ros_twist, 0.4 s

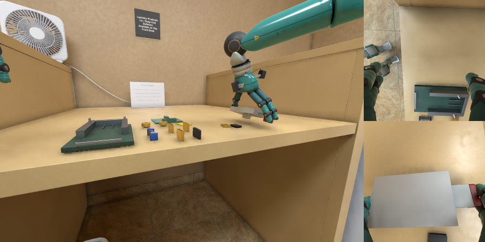R 346 -611 896, -13 -38 -92, -90 44 -6, 126, tips 0 -84 138, 12 81 141, -12 82 140. L 561 -4 1001, 0 0 -100, 90 -43 0, 126, tips 0 75 145, 12 -74 147, -12 -74 147. Head -46 10. Camera 160 -67 961, 69 -70 -17, -72 -70 0

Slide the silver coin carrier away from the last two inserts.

right_twist: {linear: {x: -0.027, y: -0.053, z: -0.019}, angular: {x: -0.41, y: 0.20, z: 0.00}}
right_gripper: {position: 0.126}
right_thumb: {thumb_x: 0.000, thumb_y: 0.000, thumb_z: 0.000}
right_index: {index_x: 0.000, index_y: 0.000, index_z: 0.000}
right_middle: {middle_x: 0.000, middle_y: 0.000, middle_z: 0.000}
left_twist: {linear: {x: 0.000, y: 0.000, z: 0.000}, angular: {x: 0.00, y: 0.00, z: 0.00}}
left_gripper: {position: 0.126}
left_thumb: {thumb_x: 0.000, thumb_y: 0.000, thumb_z: 0.000}
left_index: {index_x: 0.000, index_y: 0.000, index_z: 0.000}
left_middle: {middle_x: 0.000, middle_y: 0.000, middle_z: 0.000}
head: {pan: 0.00, tilt: 0.00}
